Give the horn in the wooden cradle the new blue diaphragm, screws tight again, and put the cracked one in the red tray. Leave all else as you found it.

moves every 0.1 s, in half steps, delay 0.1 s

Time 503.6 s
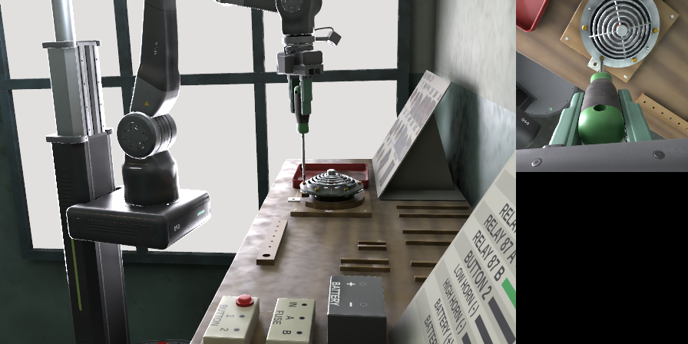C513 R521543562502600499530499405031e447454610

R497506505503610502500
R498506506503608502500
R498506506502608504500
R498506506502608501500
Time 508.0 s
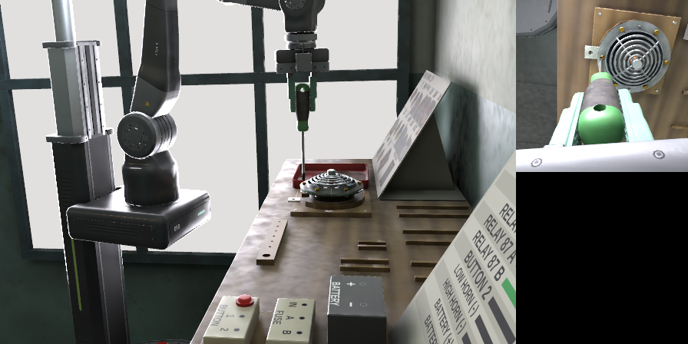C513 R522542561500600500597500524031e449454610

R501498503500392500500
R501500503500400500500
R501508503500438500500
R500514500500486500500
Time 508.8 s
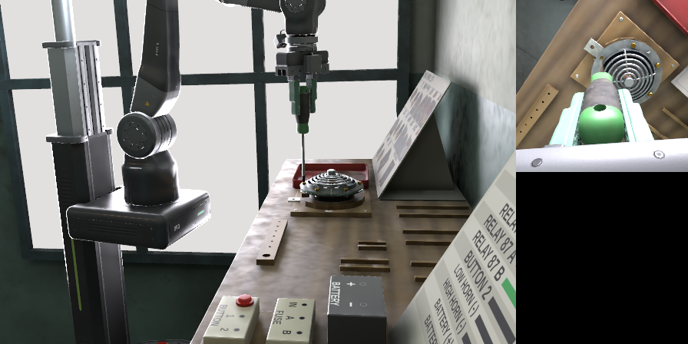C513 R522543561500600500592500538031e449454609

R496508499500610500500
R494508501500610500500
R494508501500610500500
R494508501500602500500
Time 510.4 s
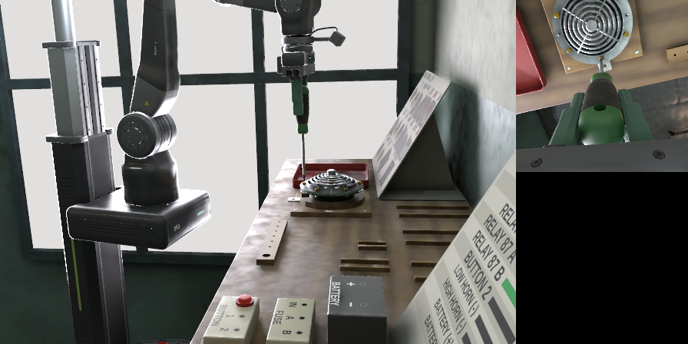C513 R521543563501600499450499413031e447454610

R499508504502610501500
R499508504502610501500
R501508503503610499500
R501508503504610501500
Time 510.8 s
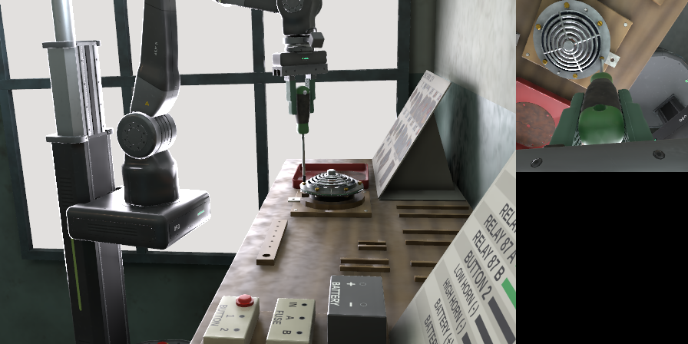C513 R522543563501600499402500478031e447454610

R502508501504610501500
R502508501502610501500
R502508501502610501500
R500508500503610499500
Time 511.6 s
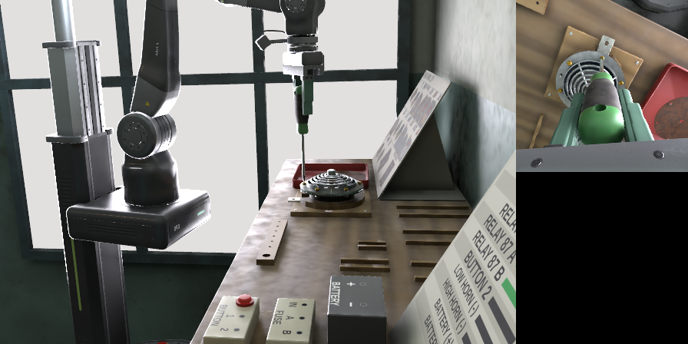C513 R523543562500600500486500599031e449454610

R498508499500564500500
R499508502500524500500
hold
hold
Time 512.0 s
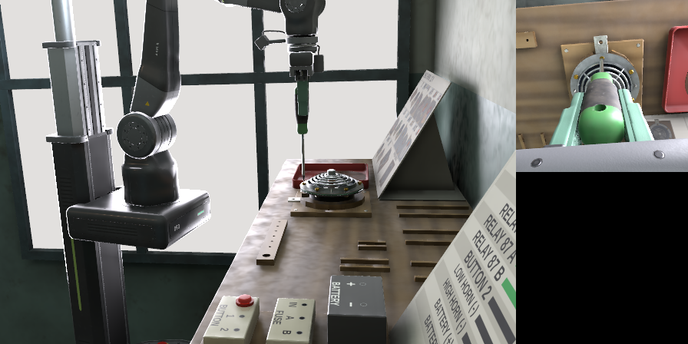C513 R523543562500600500515500599031e449454610

R497500501
R497492501500494500500
R498488503500454500500
R499492504500414500500
R498496503500396500500
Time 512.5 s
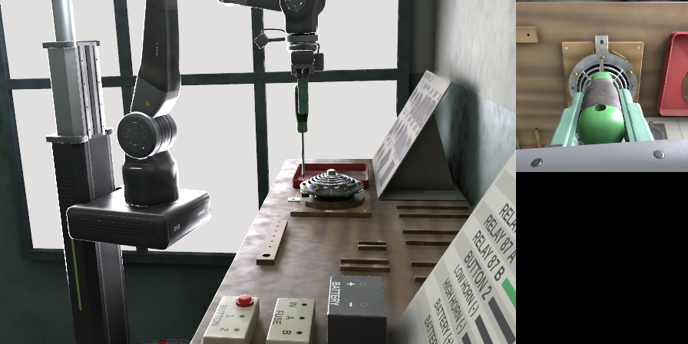C513 R523542562500600500490500599031e448454610

R497496505500392500500
R495496504500394500500
R495496504500394500500
R495496504499392502500
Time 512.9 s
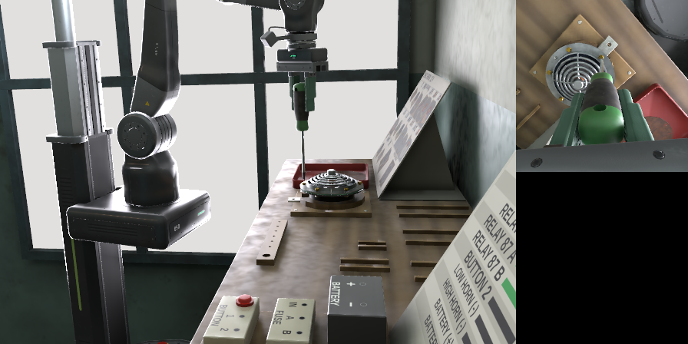C513 R522541563500600500421500561031e447454610

R496496502499392502500
R496498499502392501500
R496498499502392501500
R496496499500394500500
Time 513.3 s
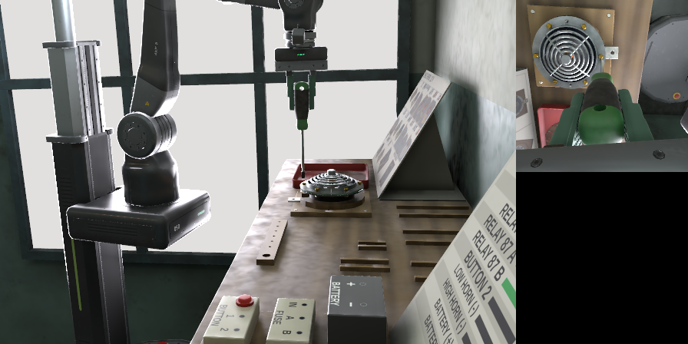C513 R522541563500600500402500482031e447454610

R496496499498394499500
R496498499500392500500
R496498499500392500500
R497498498500392500500
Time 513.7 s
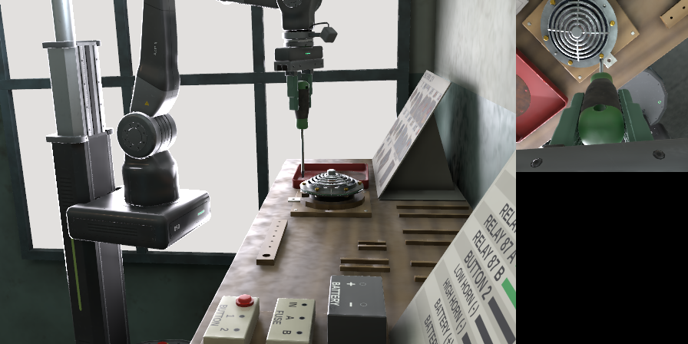C513 R521540563500600500447500415031e447454610

R498498496500392500500
R499498497500392500500
R499496497498392499500
R499496497498394499500
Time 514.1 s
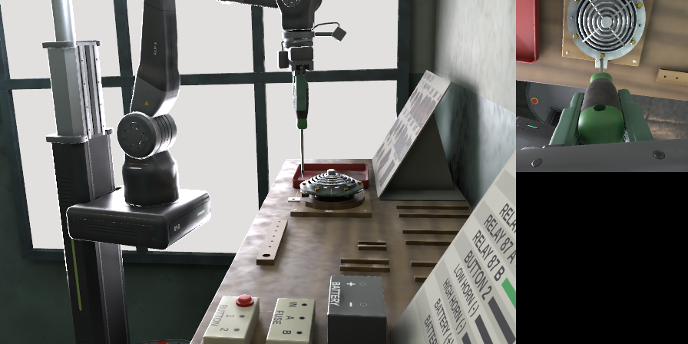C513 R521540562500600500526500404031e447454610

R501496498500394500500
R501498498499392502500
R501496498500392500500
R502496501500392500500
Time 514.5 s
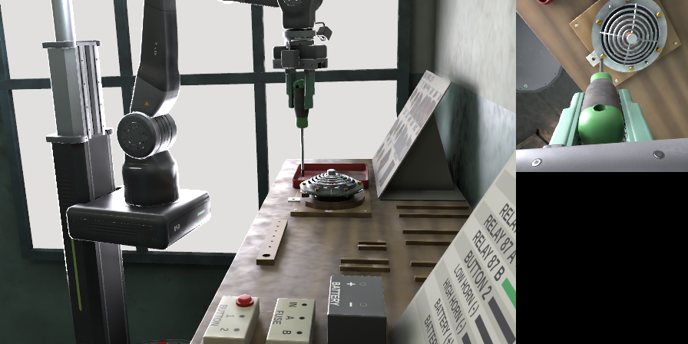C513 R521540561500600500589500454031e447454610

R503496502500392500500
R502498504500392500500
R499498504500392500500
R497496505500392500500
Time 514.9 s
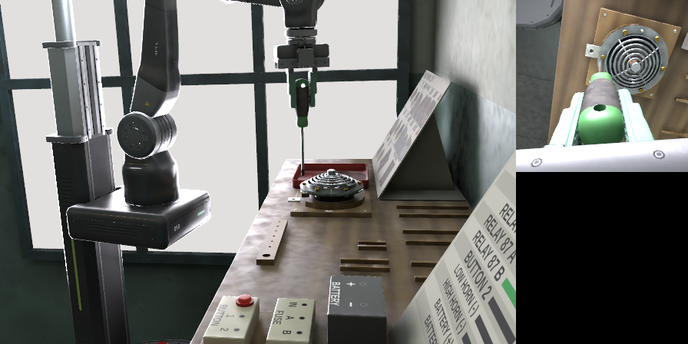C513 R522539562500600500594500535031e448454610

R497496505501400498500
R498498503501440498500
R497498501500480500500
hold
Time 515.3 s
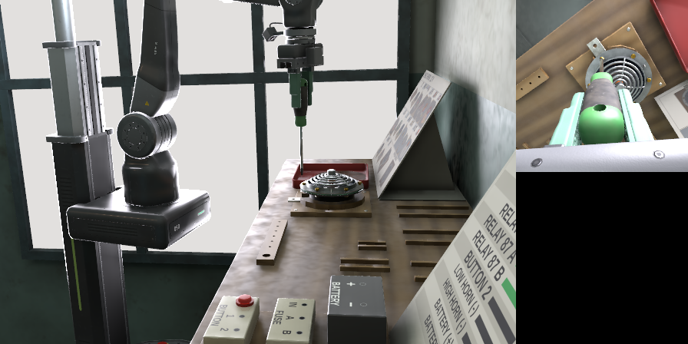C513 R522539562500600500560500580031e447454610

hold
R504512498
R508522496
R505522496
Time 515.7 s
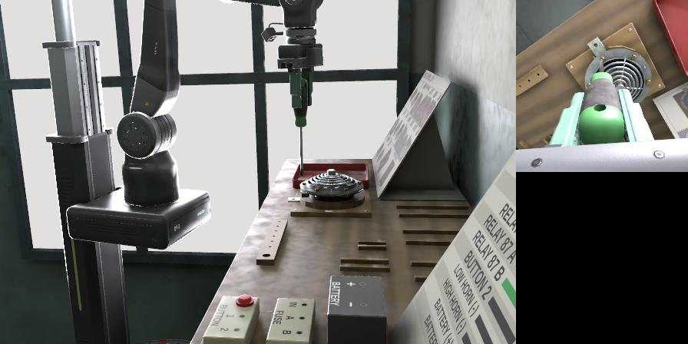C513 R522541562500600500559500581031e449454609

R501514498498506499500
R496508499498546499500
R494506498500586500500
R497506498500604500500
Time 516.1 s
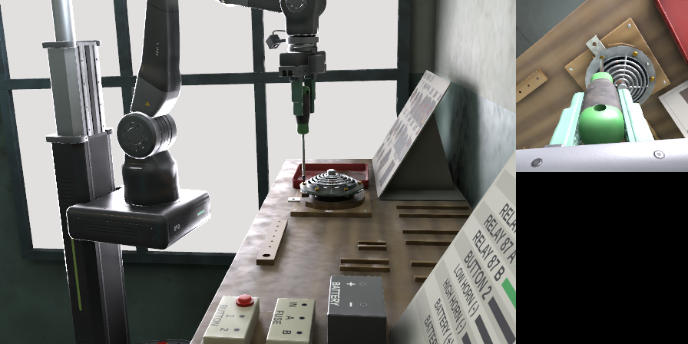C513 R522543561501600500577499564031e449454609

R496506499500608500500
R496508499500610500500
R496508499500610500500
R496508502499608502500
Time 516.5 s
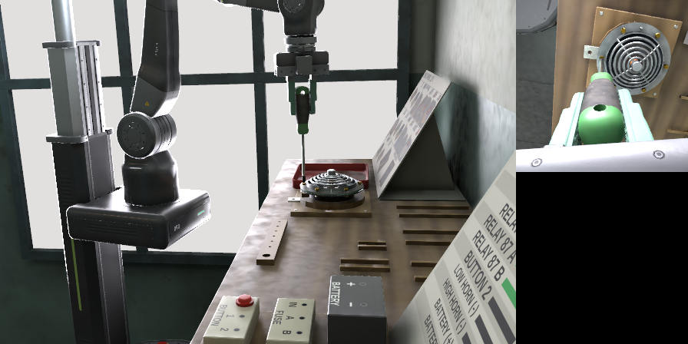C513 R522543561501600500599499487031e449454609

R495508504499608502500
R495508504500610500500
R496506502500610500500
R498506503502608501500
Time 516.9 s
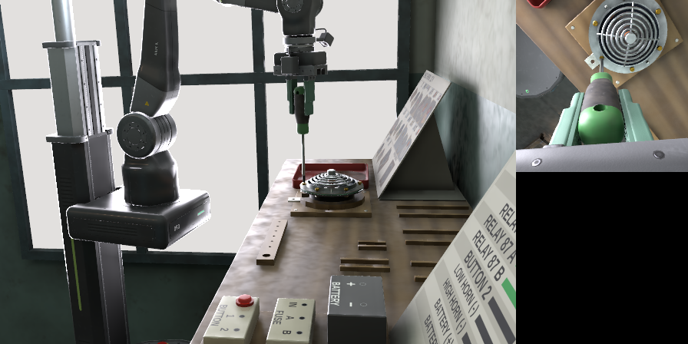C513 R521543562501600500558499418031e448454610

R498506503502608501500
R498508506500608500500
R498508506500610500500
R499508504502610501500
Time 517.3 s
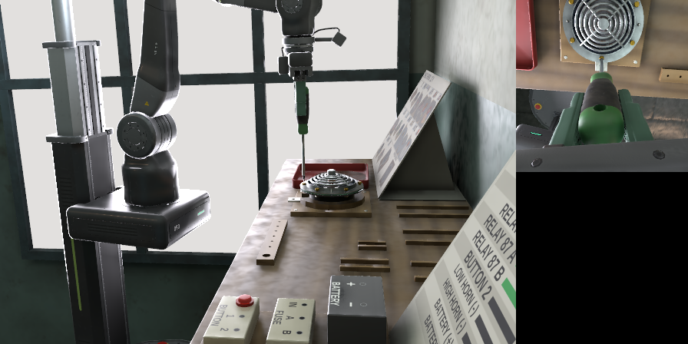C513 R521543562501600499479499402031e447454610

R501508503502608501500
R502508504502608501500
R502508504502610501500
R501508503502610501500
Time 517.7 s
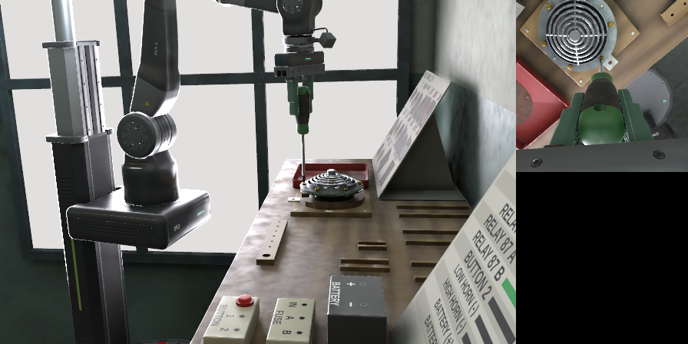C513 R522543563500600499414500449031e448454610

R502508501500608500500
R502508501502608501500
R502508501502608501500
R500508500500610500500
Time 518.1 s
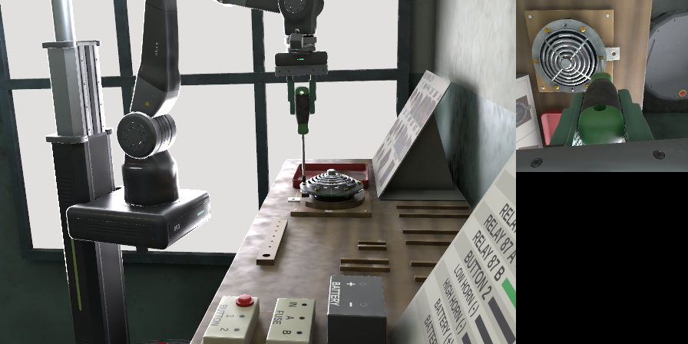C513 R522543563500600499404500529031e449454610

R500508500500610500500
R501506498503608499500
R501506498503608499500
R499506497500610500500
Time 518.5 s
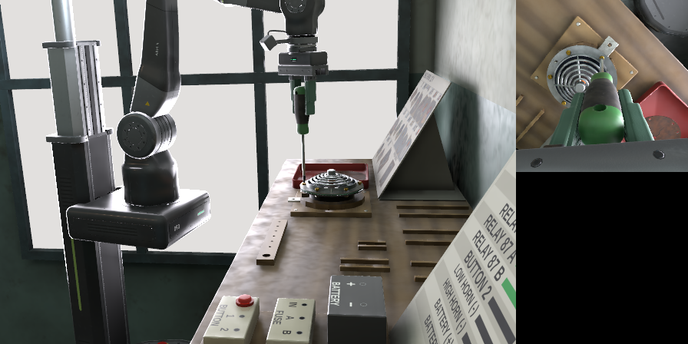C513 R523543562500600500457500590031e449454610

R498504499500602500500
R498496499500562500500
R499488502500514500500
R499488502500460500500
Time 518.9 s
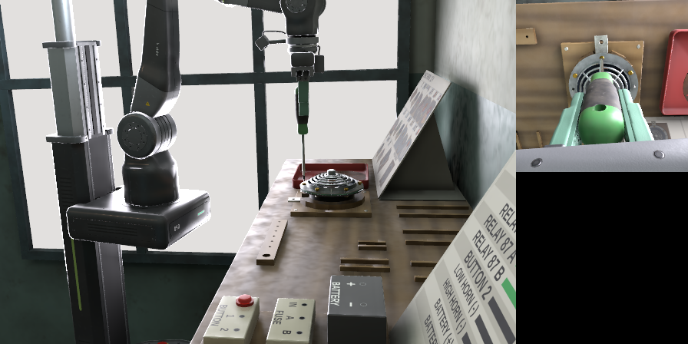C513 R523543562500600500513500599031e449454610

R498494503500414500500
R498498503500396500500
R498498503500394500500
R498498503500392500500
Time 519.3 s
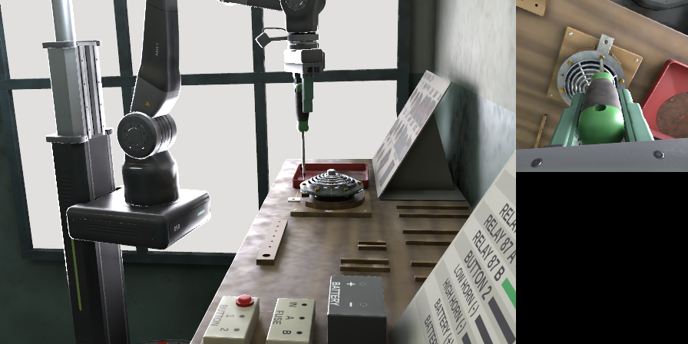C513 R523542562500600500451500587031e448454610

R495500504500392500500
R495500504500394500500
R496498502500394500500
R494498501499392502500
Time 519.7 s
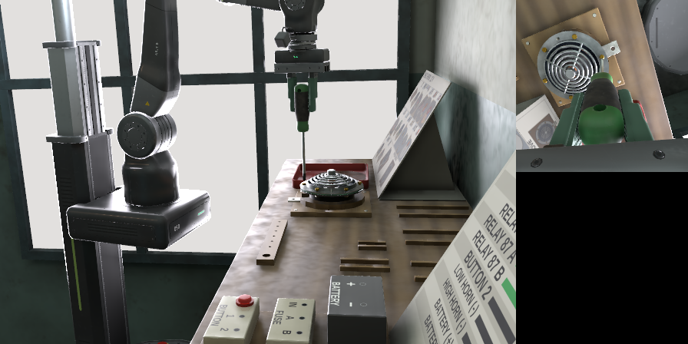C513 R523542563500600500403500524031e448454610

R493500500499392502500
R493500500500392500500
R494498498500392500500
R495498497500394500500
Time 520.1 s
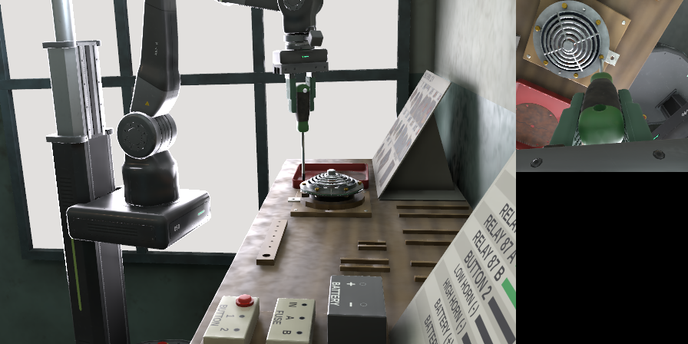C513 R521542563500600500417500444031e447454610

R497498498499394502500
R498498499499392502500
R498498499500392500500
R498498496500392500500
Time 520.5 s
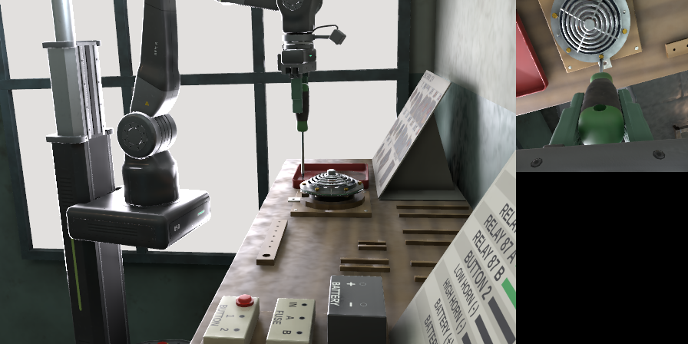C513 R521542562500600499485499401031e447454610

R498498496500392500500
R501500498500392500500
R501500498500392500500
R503498499500392500500
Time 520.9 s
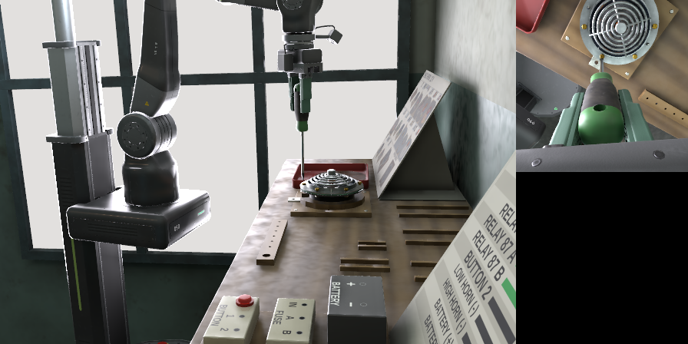C513 R521542561500600500563500422031e448454610

R503496499498394499500
R503498499498394499500
R503498499500392500500
R504498501500392500500
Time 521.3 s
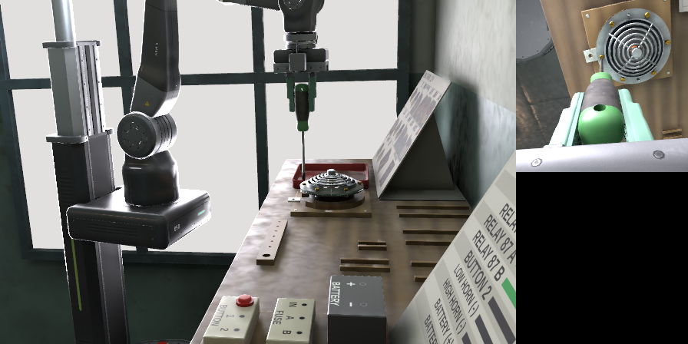C513 R522542561500600500600500493031e449454609

R503500502500392500500
R502500504500392500500
R501500503500400500500
R501506503500438500500
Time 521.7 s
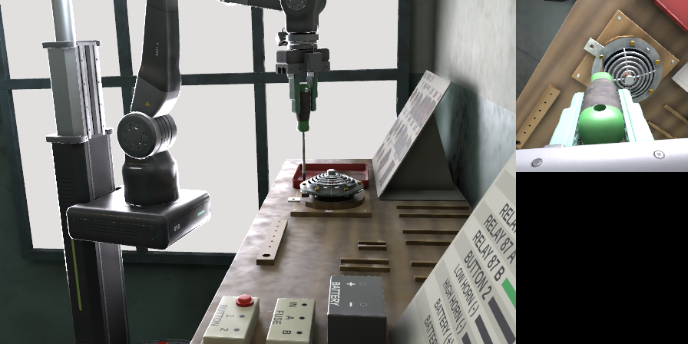C513 R523542561500600500573500569031e449454609

R499514502500488500500
R497510501500544500500
R497506498500586500500
R494506498500604500500
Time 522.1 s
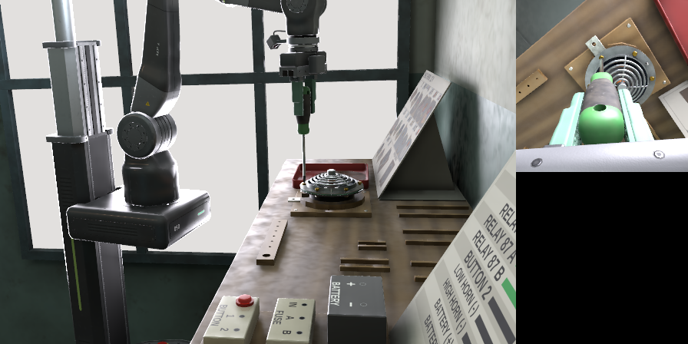C513 R523543561500600500577500564031e450454609

R493506500500610500500
R494506501500610500500
R494506501502610501500
R494506501502610501500
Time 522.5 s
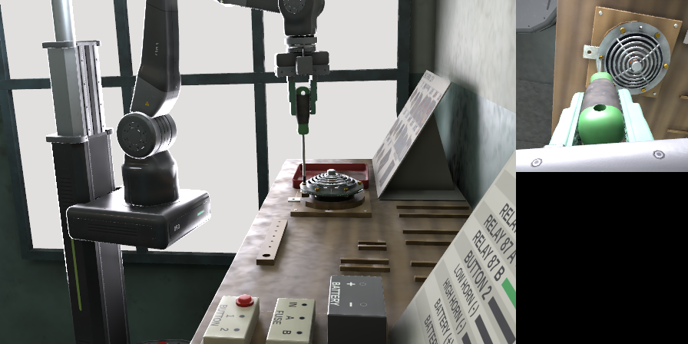C513 R522543561501600500599499488031e449454609

R493506503500602500500
R496506502500564500500
hold
hold
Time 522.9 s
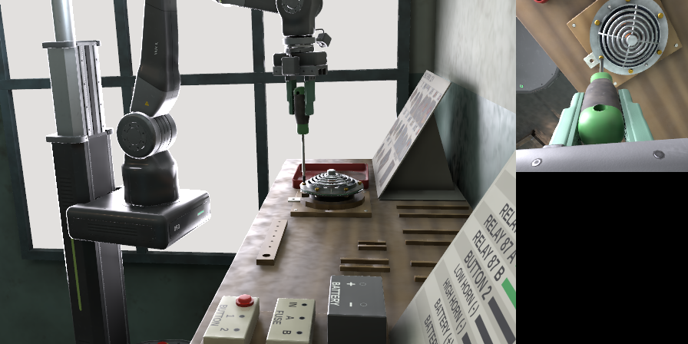C513 R521543561501600499576499435031e448454610

hold
R498506503502548501500
R495506504502594501500
R497506505502608501500
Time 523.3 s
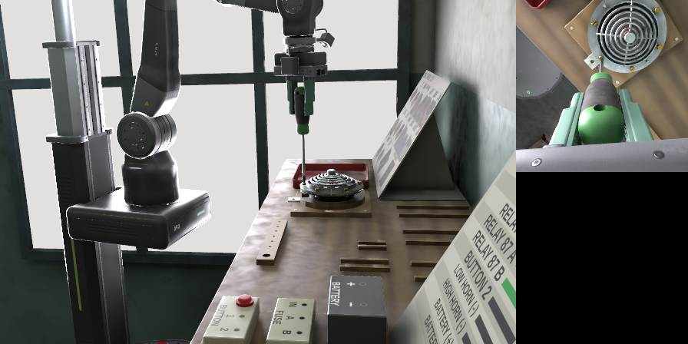C513 R521543561501600500558499418031e448454610

R497506505502610501500
R497506505502610501500
R498506506500608500500
R501506506502608501500
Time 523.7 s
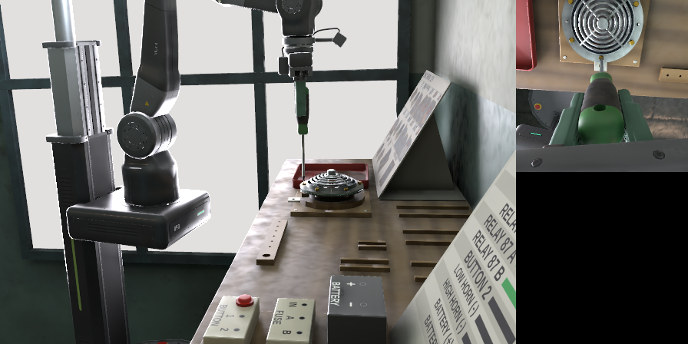C513 R521543562501600499479499402031e448454610

R502506504502610501500
R501506503501610498500
R501506503501610498500
R502506501501610498500
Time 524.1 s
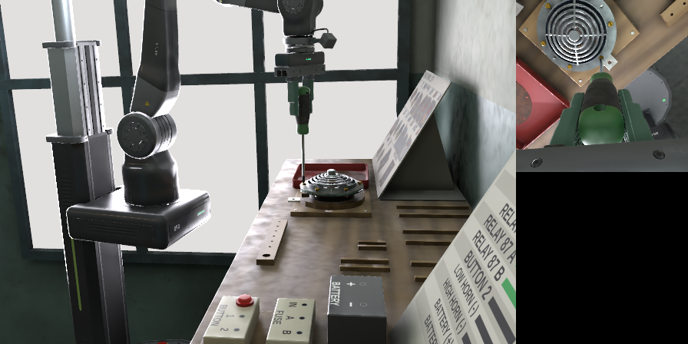C513 R521543563500600499414500449031e448454610

R503506502500610500500
R504506501500610500500
R503506499500610500500
R501506498501610498500
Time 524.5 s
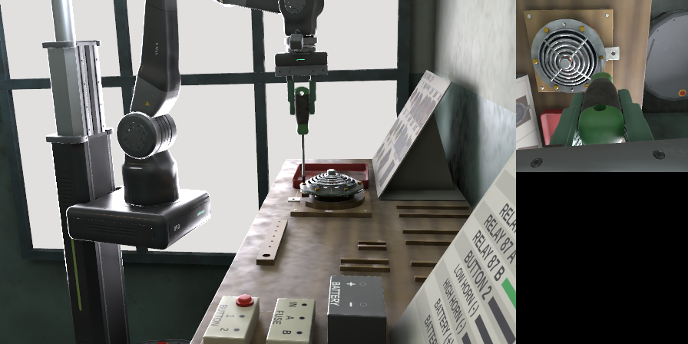C513 R522543563500600500404500529031e449454610

R501506498501610498500
R501506498500610500500
R501506498500610500500
R499506497500610500500
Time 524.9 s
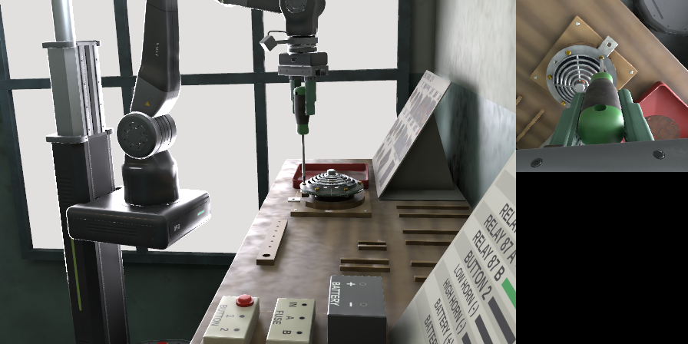C513 R523543562500600500457500590031e449454610

R498506496500602500500
R499506497500564500500
R498506499
hold
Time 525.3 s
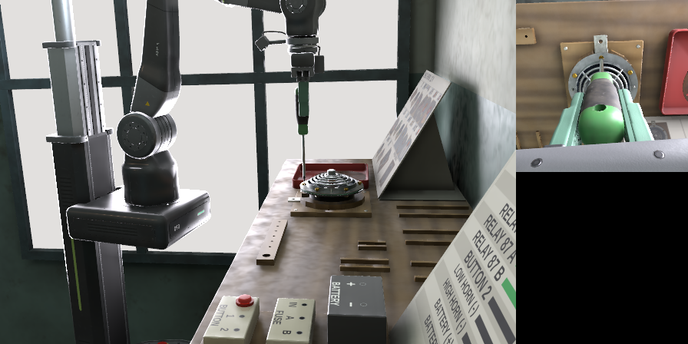C513 R523543562500600500514500599031e450454609

R497506501500502500500
hold
R499500502
R499492502499494502500
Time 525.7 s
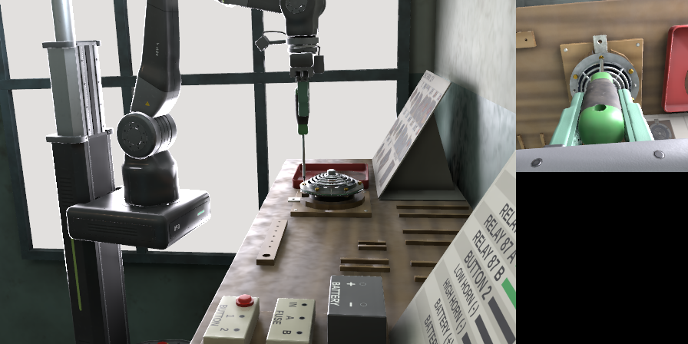C513 R523543562500600500515500599031e449454609

R499488502500462500500
R499488502500426500500
R498490503500410500500
R497492505500408500500
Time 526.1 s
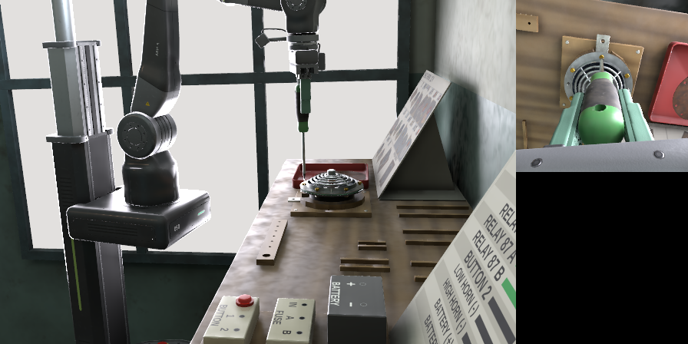C513 R523542562500600500476500597031e449454610

R496494502500408500500
R494494501500406500500
R496494499500406500500
R496494499500408500500
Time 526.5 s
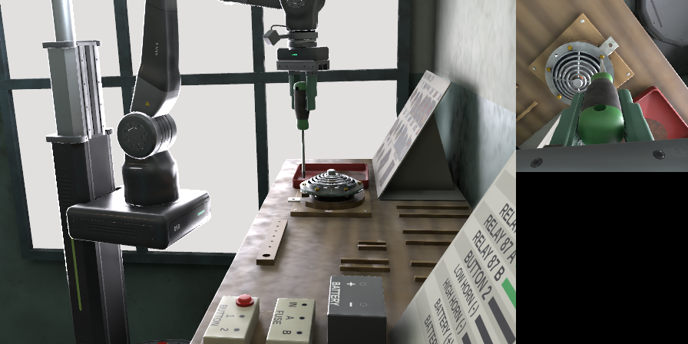C513 R522540562500600500418500557031e448454610

R497492498500408500500
R496492495500414500500
R497496498500446500500
hold
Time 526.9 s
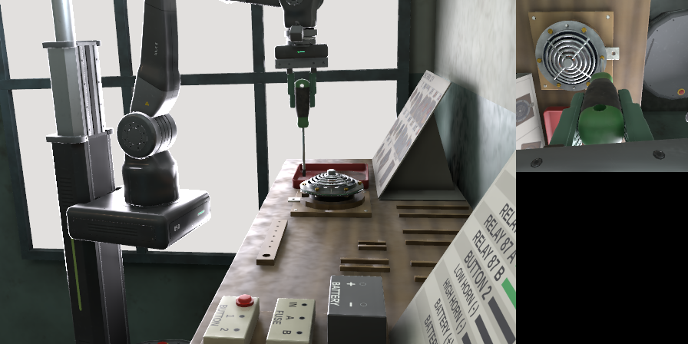C513 R522539561500600500400500496031e447454610

hold
hold
R498512506500498500500
R499522509500496500500
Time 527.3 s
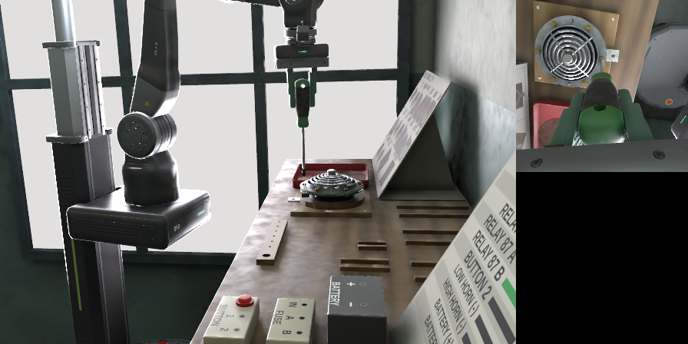C513 R522540562500600500400500492031e448454610

R500522507
R499518504500506500500
R502510501500540500500
R503508499500576500500
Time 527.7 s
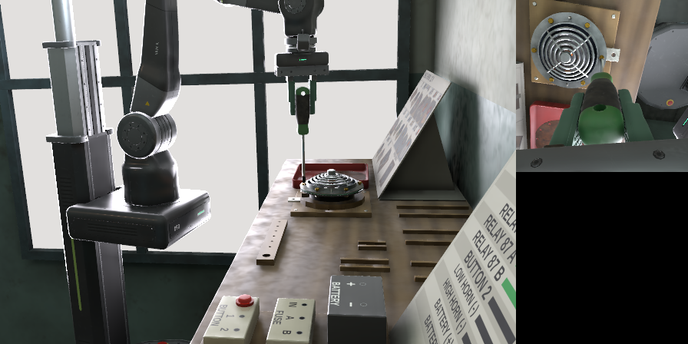C513 R522543563500600500400500504031e449454610

R503508499500592500500
R503508499500594500500
R504508498500594500500
R502508497500596500500
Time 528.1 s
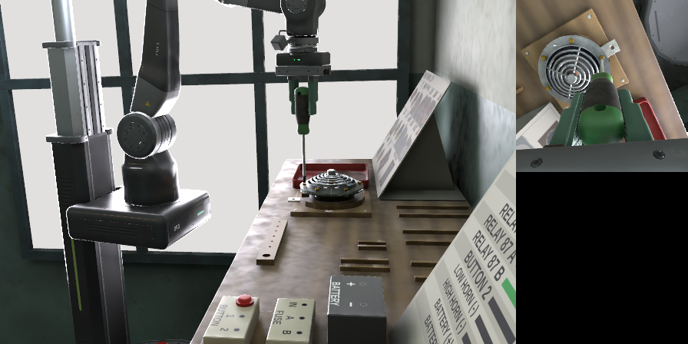C513 R523543563499600500426500568031e450454610

R499508497500596500500
R499508497498596499500
R499508497500596500500
R499508497500588500500
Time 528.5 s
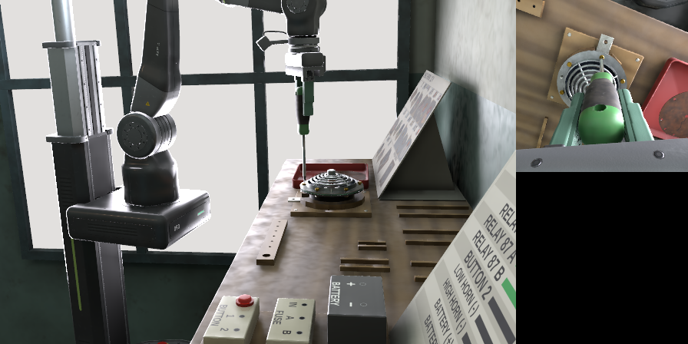C513 R523544562500600500490500600031e450454609

R498508499500554500500
R500508500500520500500
hold
hold
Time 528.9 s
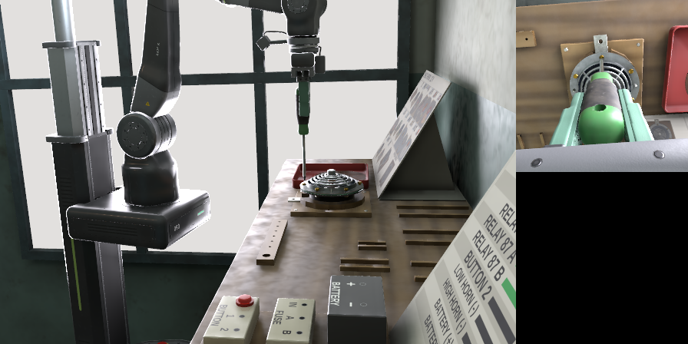C513 R523544562500600500514500599031e450454609

R499498502
R499490502500492500500
R499488502500452500500
R498490503500410500500
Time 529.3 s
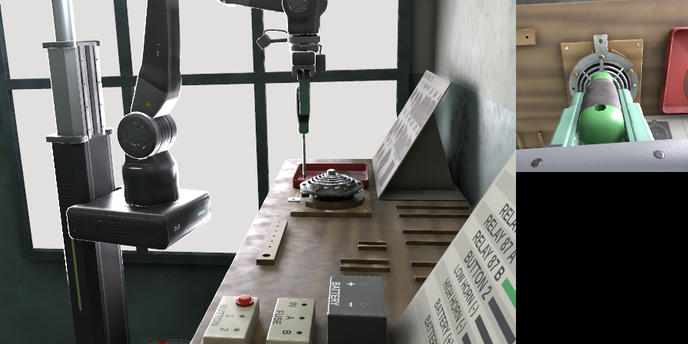C513 R523542562500600500498500600031e450454609

R497494505500392500500
R497496505500388500500
R498496503500388500500
R495496504500388500500
